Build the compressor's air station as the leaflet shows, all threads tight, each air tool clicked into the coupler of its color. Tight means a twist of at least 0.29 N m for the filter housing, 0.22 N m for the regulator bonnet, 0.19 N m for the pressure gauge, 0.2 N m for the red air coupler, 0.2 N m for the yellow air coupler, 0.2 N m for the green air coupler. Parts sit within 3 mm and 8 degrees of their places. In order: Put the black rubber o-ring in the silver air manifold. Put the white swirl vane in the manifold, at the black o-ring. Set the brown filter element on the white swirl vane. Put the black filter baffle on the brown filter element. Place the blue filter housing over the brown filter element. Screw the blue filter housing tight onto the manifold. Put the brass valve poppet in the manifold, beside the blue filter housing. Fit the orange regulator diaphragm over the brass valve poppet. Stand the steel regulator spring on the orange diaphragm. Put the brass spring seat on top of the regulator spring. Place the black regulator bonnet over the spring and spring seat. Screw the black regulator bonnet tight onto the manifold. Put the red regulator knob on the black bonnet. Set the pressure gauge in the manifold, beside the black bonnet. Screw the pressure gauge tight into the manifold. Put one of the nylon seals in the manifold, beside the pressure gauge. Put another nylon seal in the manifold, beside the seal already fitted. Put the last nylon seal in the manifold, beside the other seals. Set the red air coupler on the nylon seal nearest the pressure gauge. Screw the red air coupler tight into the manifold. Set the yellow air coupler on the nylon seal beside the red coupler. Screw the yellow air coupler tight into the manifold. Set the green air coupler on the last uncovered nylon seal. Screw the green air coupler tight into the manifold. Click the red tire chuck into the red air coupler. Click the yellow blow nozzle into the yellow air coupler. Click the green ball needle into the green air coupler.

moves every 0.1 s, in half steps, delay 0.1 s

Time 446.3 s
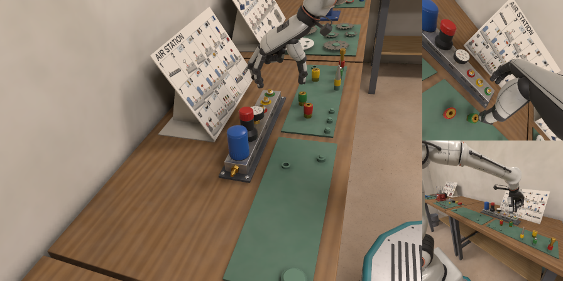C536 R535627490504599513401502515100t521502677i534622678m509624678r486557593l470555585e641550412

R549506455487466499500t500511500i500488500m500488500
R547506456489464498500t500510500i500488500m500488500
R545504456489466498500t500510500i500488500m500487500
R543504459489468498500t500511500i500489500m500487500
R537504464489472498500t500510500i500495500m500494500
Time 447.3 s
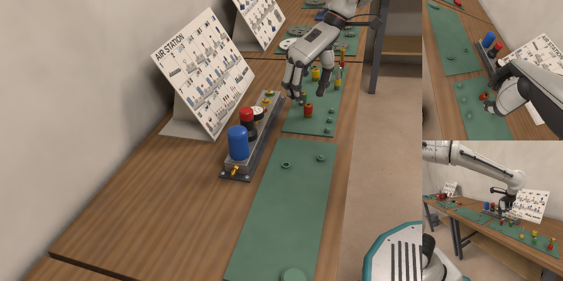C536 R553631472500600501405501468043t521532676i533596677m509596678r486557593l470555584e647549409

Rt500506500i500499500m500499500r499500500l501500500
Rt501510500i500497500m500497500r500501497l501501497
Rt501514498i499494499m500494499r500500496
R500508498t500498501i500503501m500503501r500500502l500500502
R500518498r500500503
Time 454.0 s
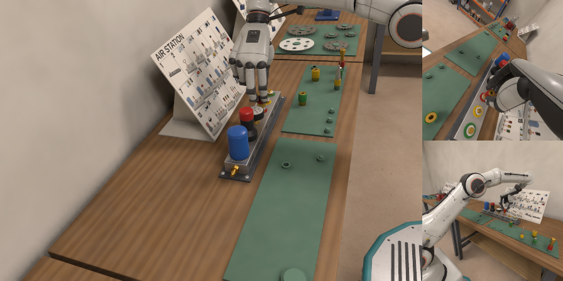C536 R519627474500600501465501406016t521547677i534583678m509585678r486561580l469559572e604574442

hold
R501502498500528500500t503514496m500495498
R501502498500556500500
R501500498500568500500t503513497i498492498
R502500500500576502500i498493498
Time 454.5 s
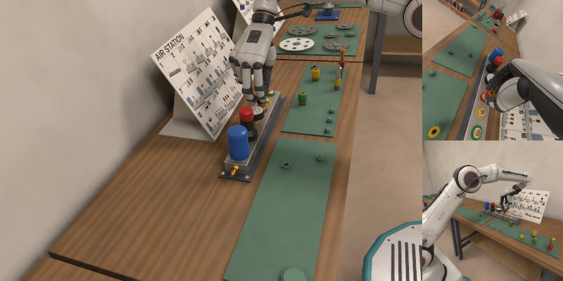C536 R519627473502600500442501419016t521547677i534583678m509585677r486561580l469559572e609568439

R502500500503582503500t504513497m500496499
R503500497503582503500
R501500498503578503500t503512497i499493498
R502500500503574503500t503511497i499494498m500497499
R501500498503568503500t503510497
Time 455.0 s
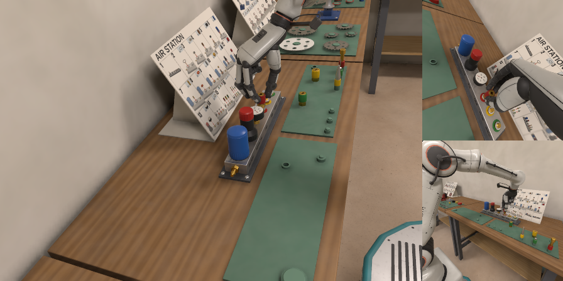C536 R518627473502600499402502479016t522546677i534583679m509585678r486561580l469559572e627555423

R501500498503560503500
R501502498502556501500i499495498
R502502500502554500500t503511497i499494498
R501500498502552500500t503512497
R501500498504552499500t503513497i498493498m500496499
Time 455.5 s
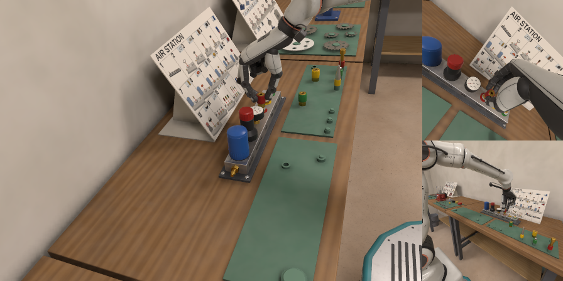C536 R518627474501600498406502534016t522546676i534583678m509585678r486561580l469559572e636550413

R501500498504552499500m500495498
R501502498502552500500
R500502500502554500500
R500502500501556498500
R500502500501558498500t502511497m500496498
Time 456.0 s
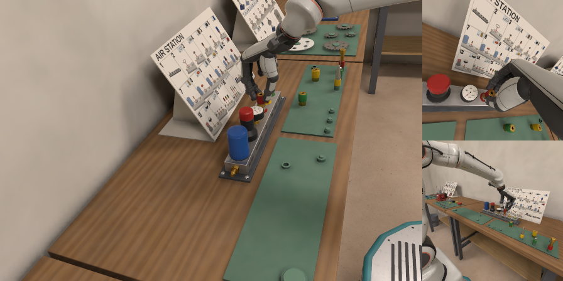C536 R518627474500600498434501575016t522547677i534584679m509585678r486561580l469559572e638550409

R500502500501570498500
R500502500501586498500t502510497m500496499
R500502500501594498500
R500502502501592496500t502511497
R500502502501586496500
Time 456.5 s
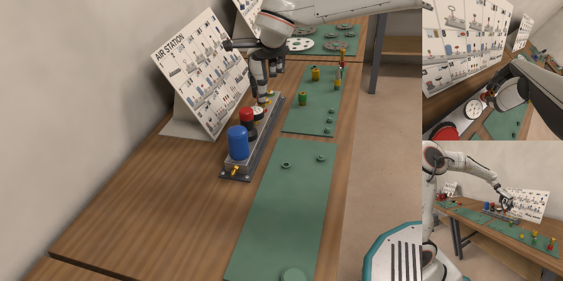C536 R518627474498600499502501600017t522547677i534583679m509585678r486561580l469559572e625553410

R500502502499582496500
R500502502499578496500t502511497i499494498
R502502501499558496500t501505499i500497499m500498499
R502502500500530498500t501500500i500501500m500500499
R502502501498510499500t501499500m500501500
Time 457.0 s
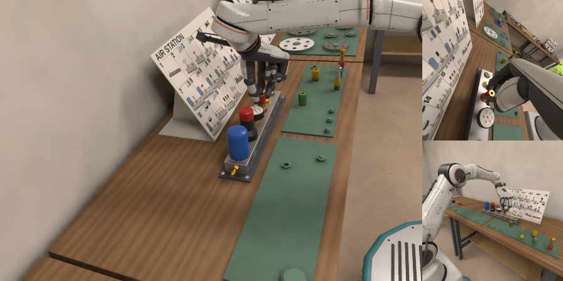C536 R518627475499600500562501578017t521546677i534583678m509586678r486561580l469559572e602565416

R502502501498504499500t501498500i499502500m500501500
R502500501500484498500t500498500i500502500m500502500
R502498500500452500500t500497500i500503500m500504500
R504496499500430500500t500496500i500507500m500505500r500498506l500499502
R504496499500420502500i500505500m500503500r500498505l501497508
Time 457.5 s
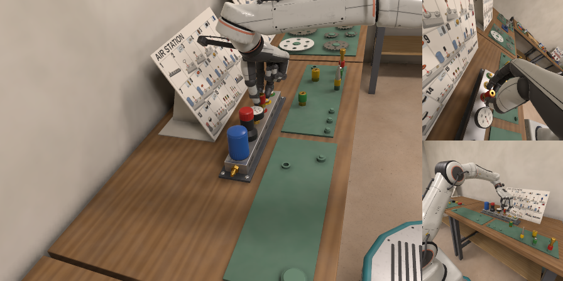C536 R518628475500600499544501590025t522542677i534587679m509589678r486561580l469559572e605563415

R502496500501414504500t499500500r500496506l501498505
R504494499501412504500r500498507l502497505
R503494497499408504500r500499506l501498504
R504494499499410504500r500501505
R504494499501422506500r500500503l500500502
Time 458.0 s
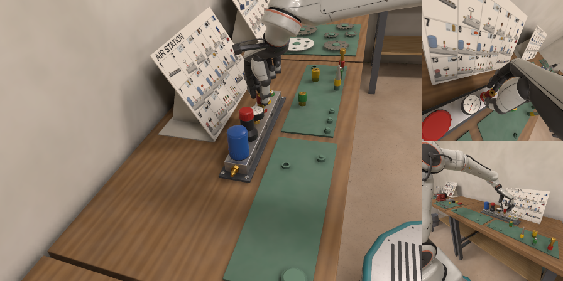C536 R518628474502600498464503593029t521541677i534591679m509591678r486557591l470555581e628552410

R504494501501436506500r500500502l500501502
R504494501499442504500
R502496501499446504500r500500501l500501502
R502496501499448504500
R502496501499448502500
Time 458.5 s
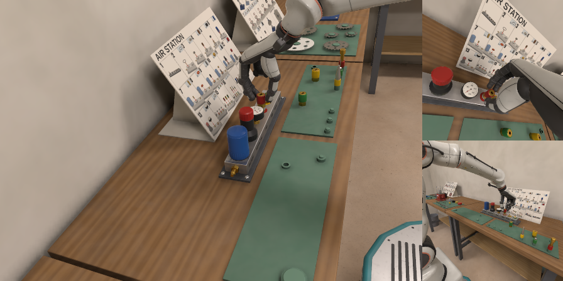C536 R518628474502600500418502558029t521541677i534591679m509591678r486557594l469556584e638550410

R502496501499448502500
R502498501499448502500
R500496502499446502500
R500496502499444502500
R500498502497442503500
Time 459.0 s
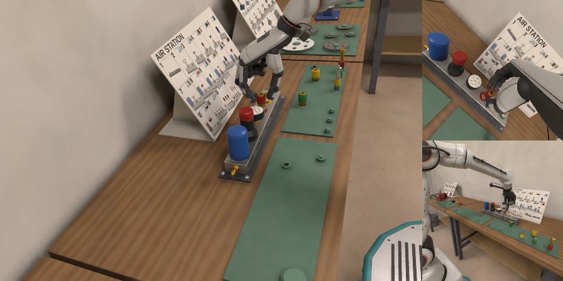C536 R518627474502600501401502511029t521541677i534591679m509591678r486557594l469556585e635551414

R500498500496438501500
R502498501498430500500
R502498501498426500500
R500498502496424499500
R500498500498420499500
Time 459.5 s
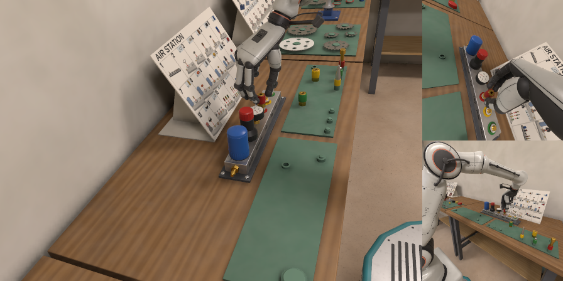C536 R518627474500600502414501449029t521541677i534591679m509591678r486557594l469556585e625556426

R500500500498424499500
R500498500498430499500
R500500500497440497500
R502498500497444497500t500501500i500498500m500499500
R501500498499456496500t500506500i500493500m500495500
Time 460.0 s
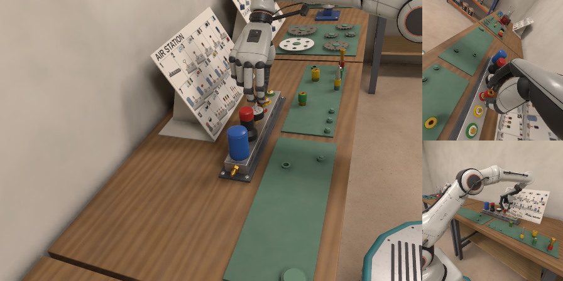C536 R519627474499600502462501407029t521541677i534591679m509591678r486557594l469556585e607571440

R500500498499480496500
R501500498499494496500t500506500i500494499m500495500
R502500500499498496500t500501500m500499500
R502500500500496498500t501510497i499493498m500497498r500500498l501500498
Rt502514495i498492497m499495497r500500496l501501496
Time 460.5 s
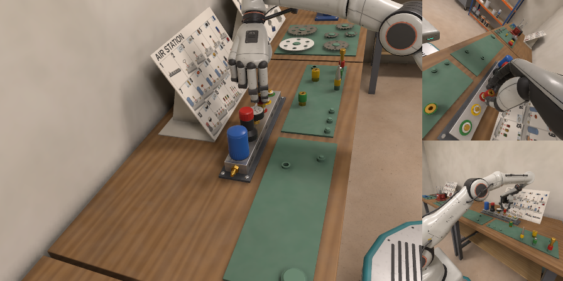C536 R518627474500600501477501403019t521546677i534586679m509586678r486557594l469556585e600579444

R504498499500512500500r500500496
R502498500500536500500t501511497i498492498m500495499r500500496l501501496
R501498498500552500500t502513497i499491498m500494499r500500496l501501497
R501496498500558502500t503518495i498488497m500492498r500500496l500501497
R502498500501564504500t503520494m500492497r500501496l500501497
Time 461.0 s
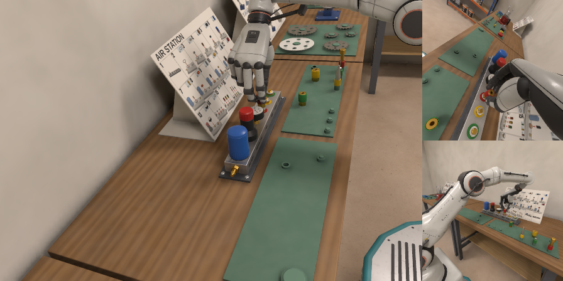C536 R519627474502600500452501412016t520547676i534584678m509585678r486557587l470557578e606572441

R504498499501576504500t503518495i498491497m500494497r500501496l500501497
R504498499501580504500t503515496i498492497m500496498r499501496l500501497
R504498499503580503500t503513496r499501496l500501497
R503498497503580503500t503512497i498493498m500496499r499501497l500501497
R501498498503574503500r500502498
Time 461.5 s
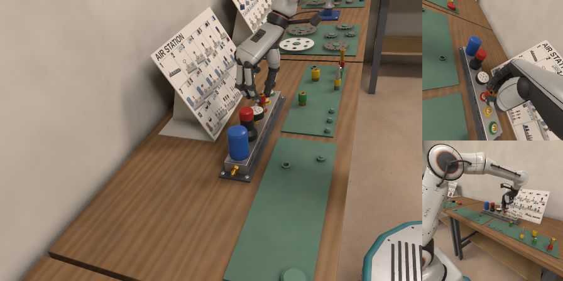C536 R518627474503600499407502464016t521547676i534585678m509585677r486558581l469559574e623557427

R501498498503566503500r500502499l500500499
R501498498504560501500r500502499
R501498498504558501500t502512497i499493498m500497499r499502499
R501500498502556501500t502511497
R501500498502552501500
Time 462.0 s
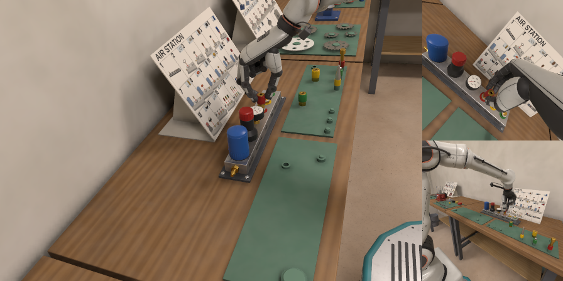C536 R518627474501600498403502523017t521547677i534585679m509585678r486561579l469559572e635551414

R501500498502550500500
R501500498502552500500t502510497i499494498m500497499
R501500498502552500500
R500500498504554499500
R500500498501556498500t503511497i498493498
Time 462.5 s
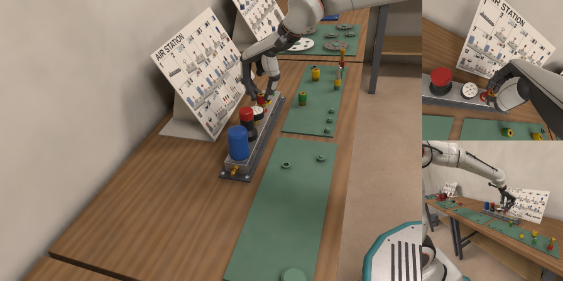C536 R518627474500600498425502566017t521547676i534585678m509585678r485561579l468559572e638550409

R500498498501558498500t503513497m499496498
R500498498501568498500
R500498498501580498500
R498500500501586498500i498492497
R498500500501588498500t503512497
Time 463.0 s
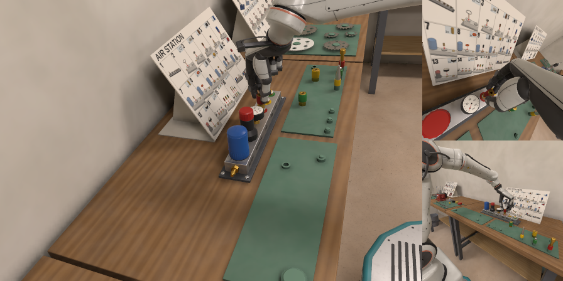C536 R518627474499600498481502598017t521547677i534585679m508585677r485561579l468559572e630551410

R498500500501586498500
R500500500501582496500
R500498500499578496500
R500500502499566496500t502507498i499496499m500498499
R500500502500536498500t500501500i500499500m500499500
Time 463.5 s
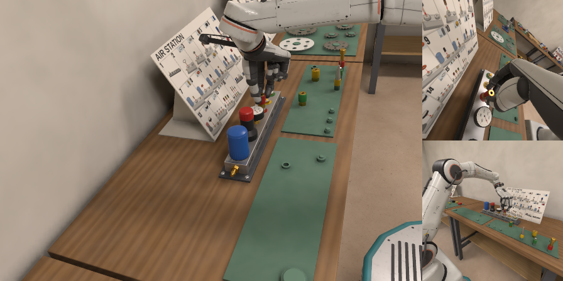C536 R518627475498600500555501584017t521547677i534585678m508585677r485561579l468559572e607562414

R500500502500514498500t500499500i500501500m500501500
R502500500498506499500t500498500i500501500m500501500
Rt501498500i500502500m500502500
Rt500498500i500503500m500503500
R502498500500500500500t501496500i500506500m500506500r500498503l501498503
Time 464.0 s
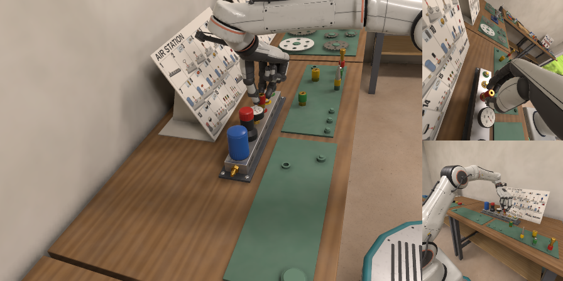C536 R518627475499600499565501576022t521544677i534587679m508587678r485561579l468559572e600567417

Rt501497500i500504500m500504500r500498505l500498505
Rr501496507l501497508
R502498501500488500500r500498508
R502498501500460500500m501500500r500500506l501500504
R504496499500438500500t500500499r500501505l501500502
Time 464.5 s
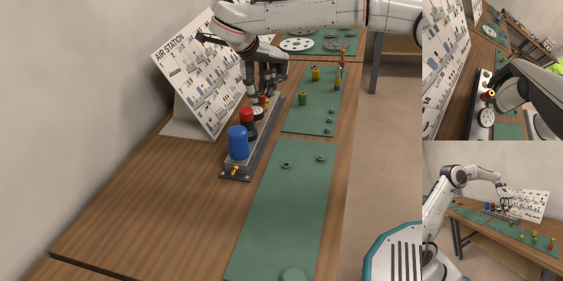C536 R518628475500600499558501581029t521541677i534592679m508592678r486557588l469556580e601566416

R504496499500426502500r500500503l501500502
R502496500500418502500t500501500r500500503l500500502
R504496499501412504500r500499502l500500502
R504496499501408504500
R504496499499408504500l501499501
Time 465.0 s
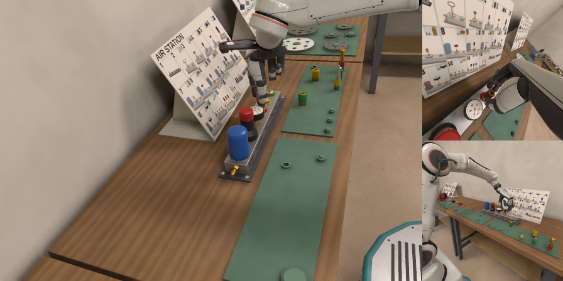C536 R518628474502600498487502599029t521542677i534592679m509592678r486557594l469556584e622554411

R504494499499420504500
R504494501499432506500
R504496501499442506500
R504496501501444504500
R502496501501446504500
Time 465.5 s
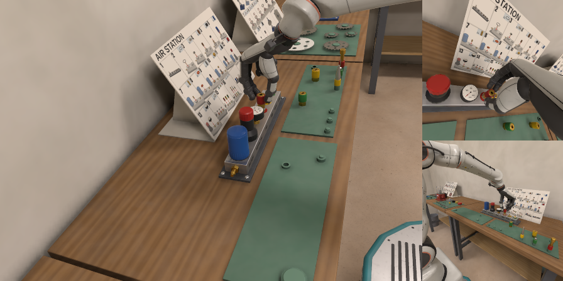C536 R518627474502600499427502569028t522542677i534592679m509592678r486557594l470555584e637550409

R502498501499448502500
R503498503499450502500
R503498503499448502500
R502498501499446502500
R500496500497444503500
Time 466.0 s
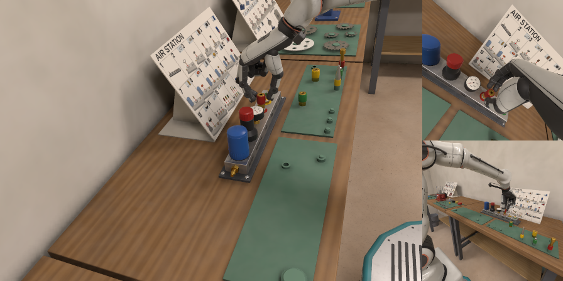C536 R518627474502600500403502526028t522542677i534592679m509592678r486557594l470555584e637550412

R500498500497444503500
R500498502498440500500
R502498501498432500500
R502498501496426501500
R502500501496424499500
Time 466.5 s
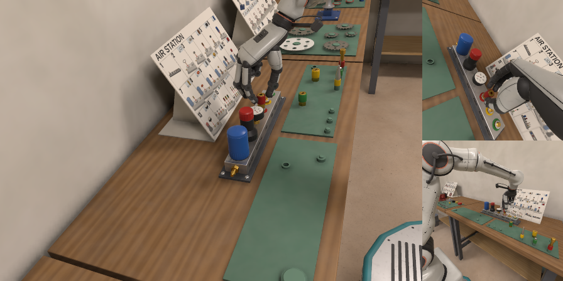C536 R518627474501600501405501467028t522542677i534592679m509592678r486557594l470555584e629554422

R500500502498422499500
R500500502498420499500
R500500500498428499500
R500500498497438497500
R501498498497442497500
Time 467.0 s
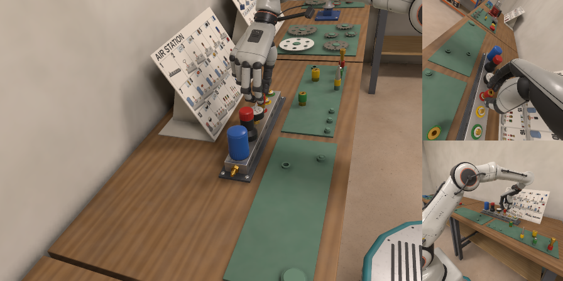C536 R518627474499600502449501414028t522542677i534592679m509592678r486557594l470555584e612566437

R500500500497450497500t500504500i500494499m500497500
R500500500499470496500t500505500i500493499m500495500
Rt500505500i500494500
R503500497499496496500t500505500i499500500m500495500
R502500500t500502499i499499499m500499500
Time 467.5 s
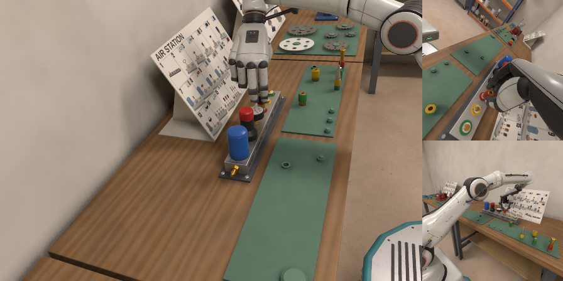C536 R519627474500600501476501403020t521546677i534587679m509587678r486557594l470555584e601578444

R501500498500498498500t501512496i499494498m499496498r500501497l500501498
R501500498500504500500t502520493i499489497m499492496r500500496l501500496
R502498500500526500500t502517495i499491498m499493497r500500496l501501496
R502498500500546500500r500500496l501501496
R501498498500554502500t503518494i498491497m500493497r500500496l501501496
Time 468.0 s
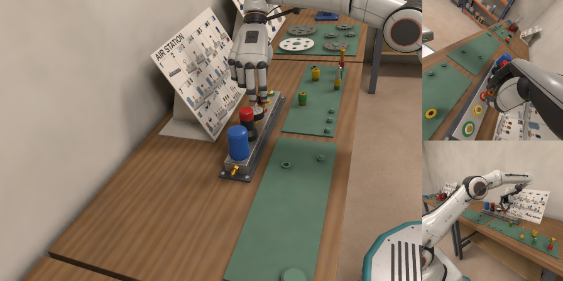C536 R519627474501600501466501406016t521548676i534586678m508585677r486557590l470556580e602577443

R503498497500562502500t503520494i498490497m500492497r500501496
R503498497501572504500m500493497r500501496l500501497
R503498497501578504500t503519494i498491497r500501496l500501497
R503498497503580503500r499501496l500501497
R501498498503580503500t503518494m500494498r499501497l500501497
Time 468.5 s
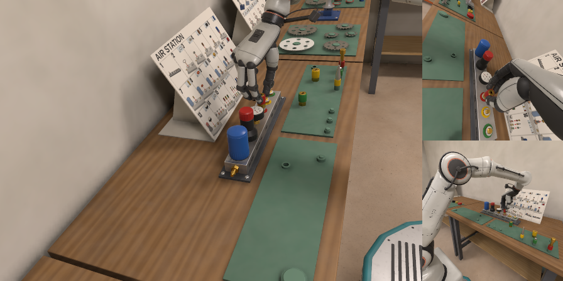C536 R518627474503600499416502446016t521548676i534585678m509585677r486558583l470558575e618561432

R501498498503578503500r499502498
R501498498503570503500i498492497r500502498l500501499
R501498498505562503500
R501498498504558501500r500502499
R500498498502556501500
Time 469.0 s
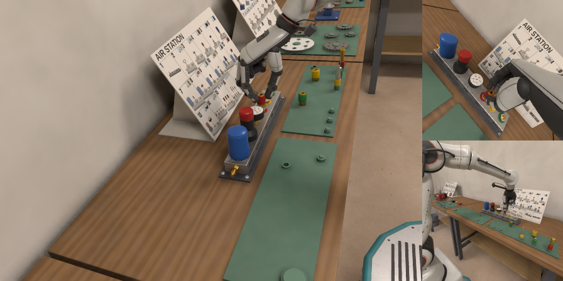C536 R518627474502600498400502509016t521548676i533586678m509585677r486560580l469559572e633552417

R500498498502552501500t503519494i498490497m500493497
R500498498504552501500
R500498498504552499500
R500498498502552500500
R500498498502554500500
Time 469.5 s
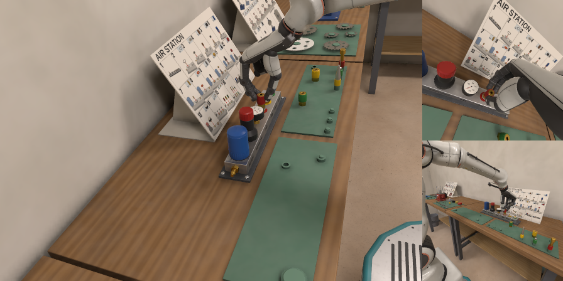C536 R518627474501600498417502555016t521548676i533586678m509585677r486561580l469559572e638550410

R500498498502554500500
R500498498502554500500
R498498500502564500500
R498498500501576498500
R498498500501586498500
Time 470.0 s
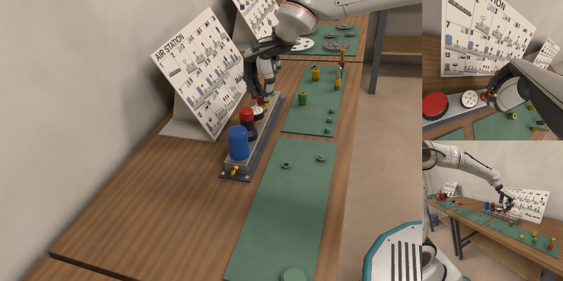C536 R518627474499600498459502591016t521548676i533586678m509585677r486561580l469559572e635550409

R498498500501588498500
R498498500501588496500
R499498502501584496500
R500498502500578498500
R500498502500572498500t502515496i499493498m500495498
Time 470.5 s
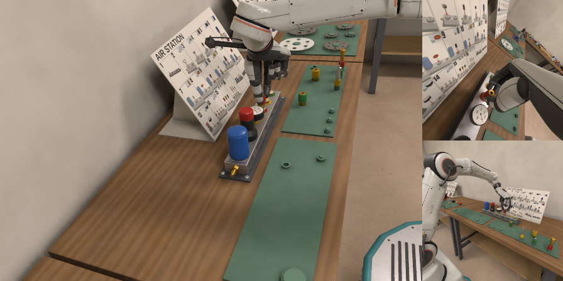C536 R518627474498600499538501593016t521548676i533585678m509585677r486561580l469559572e613558413

R500498502499550496500t501506498i500497499m500498499
R500498502498522499500t500499500i500501500m500501500
R502498501498506499500m500501500
R502498501500500498500t501498500i499502500m500501500
R502498501500476500500t501498500i500502500m500502500
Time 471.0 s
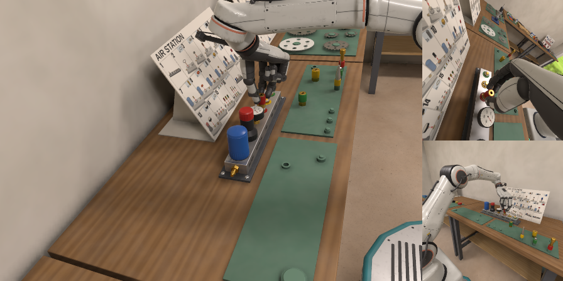C536 R518627475499600499564501577020t520546676i534587678m509587677r486561580l469559572e601566416

R502498501500446500500t501497500i500503500m500503500
R504496499500428500500
R503496497500420502500m500501500
R504496499501414504500i500501500m500501500r500499502l501498503
R504496499499412504500r500497509l501496505
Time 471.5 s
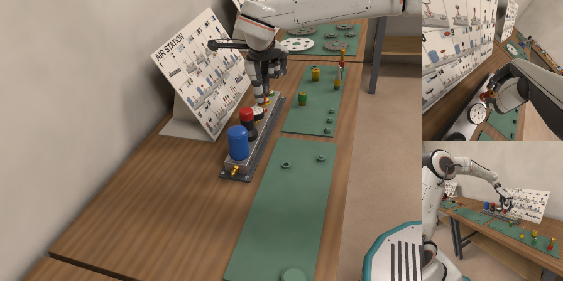C536 R518627475501600499512501599026t521543676i533590678m509590677r486561580l469559573e616557412

R504498499499406504500t500499500i500501500r500499507l501497508
R504496499501412504500r500499504l500499505
R504496499501426504500r500500503l500500503
R504496499499438504500m500501500l500500503
R504498501499442504500r500500503
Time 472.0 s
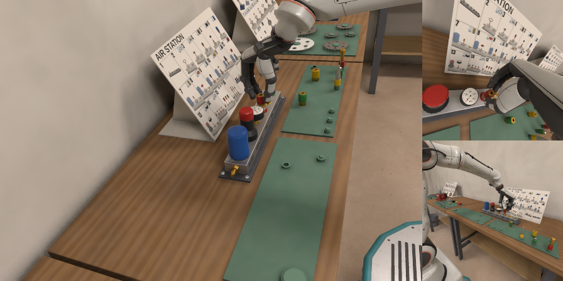C536 R518628474503600499439503579028t521542676i533591678m509591677r486558589l469556581e635550409

R502496501499446506500r500500503l501500503
R502496501499448504500
R502496501499448502500r500499502
R502498501499450502500r500499502
R502500501497448503500
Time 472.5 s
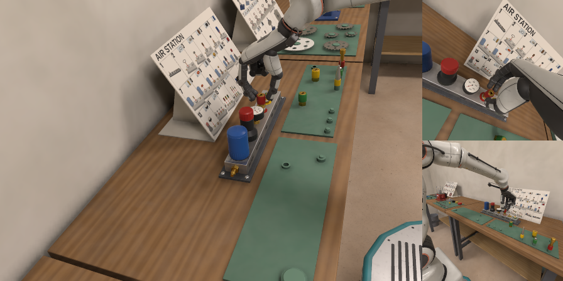C536 R518627474502600500408502539028t521542676i533591678m509591677r486558593l470556584e638550411

R500498502497444503500
R500498502499442502500
R502498501499442502500
R502498500498436500500
R500498500496428501500
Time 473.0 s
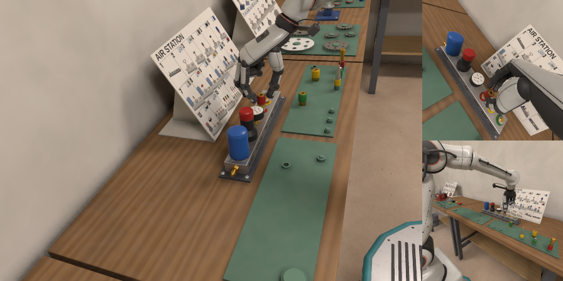C536 R518627474501600501401501486028t521542676i533591678m509592677r486557594l470556584e632552418

R500500502496426499500
R500500502498422499500
R502500500498420499500
R502500500496424499500
R500500500495432497500
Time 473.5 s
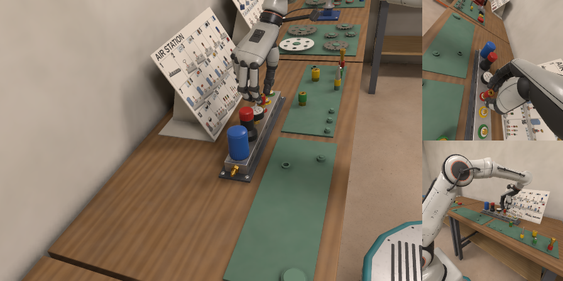C536 R519627474500600502434501425028t521542676i533591678m509592677r486557594l470556584e617562433

R500500498497438497500
R500500498499444496500t500501500i500498500m500499500
R500500498499464496500t500504500i500495500m500496500
R500500498497484497500
R501500498t500504500i500495500m500496500
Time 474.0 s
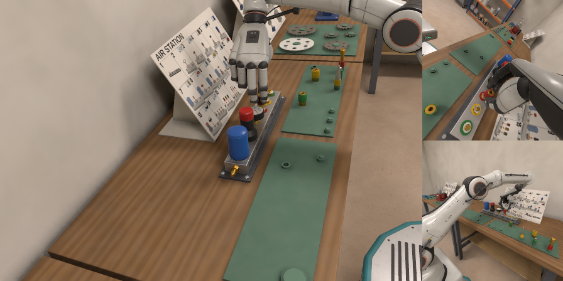C536 R519627474499600501476501403023t521544676i534588678m509589677r486557594l470556584e602577443

R501500498500498498500t500503501i500500499m500496501
R501500498500496498500t500500501i500501500m500496501
Rt501503499i500497499m500500499
Rt502513495i499492498m500497497r500500496l500500497
Rt502518494i499490497m500494496l501500496
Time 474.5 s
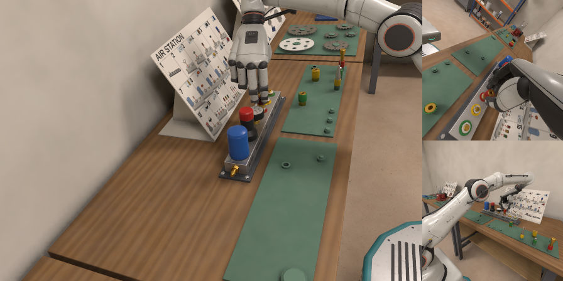C536 R519627474500600501478501402019t521546677i534586678m509586678r486557594l470556584e599580444

Rt501515495i499492498m500495498r500500496l501501496
Rt501516495i498491498m499494498r500500496l501501496
R504496499500502500500r500500496
R504498499502520500500t502516495r499501496l500501497
R502498500502544500500r499501496l500501497
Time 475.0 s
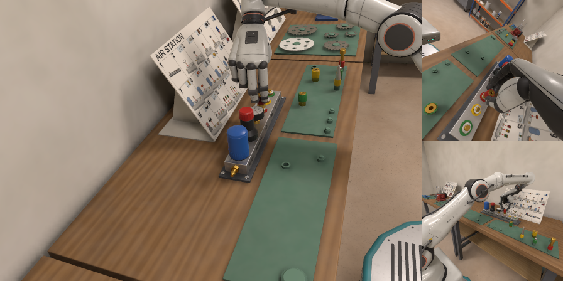C536 R519627474501600500476500403016t521547676i533585678m508585677r486557586l470557578e600580445

R502496500500556502500r500501496l500501497
R502496500501560504500t503519494i499491497m500493497r500501496l500501497
R501498498503568503500t503520493i498490496l500501497
R501498498503578503500r499502498l500501498
R504496499501584504500r499502498
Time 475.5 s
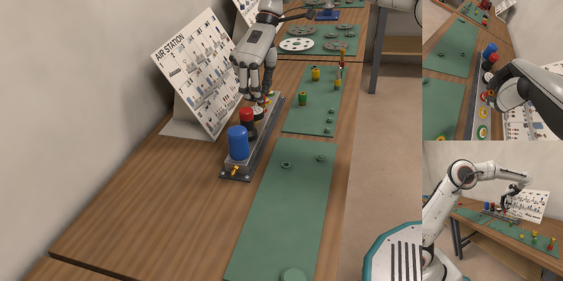C536 R518628474503600500428502431016t520547676i534584678m508585677r486559581l469559573e613565436

R502496500503582503500t504521493i498490497m500493497
R501496498503580503500t504523493i498489497m500492497r500502499
R501496498503570503500i498488496
R501496498505564503500
R501496498504558501500t503522493i498489496
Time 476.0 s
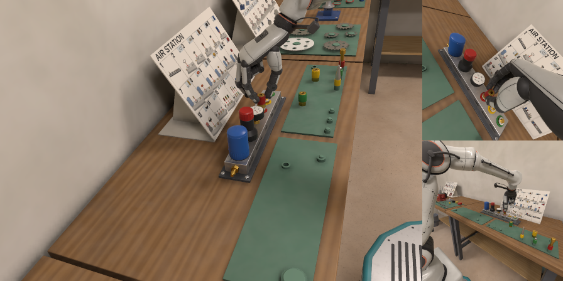C536 R518628474502600498400502495016t521548676i534585678m509585677r486561580l469559572e630553420

R501498498504556501500t503520493m500493497
R501498498502556501500t503519494i498490497
R501498498502552501500
R500498498502550500500m500493497
R500498498504550499500t503518494i498490497
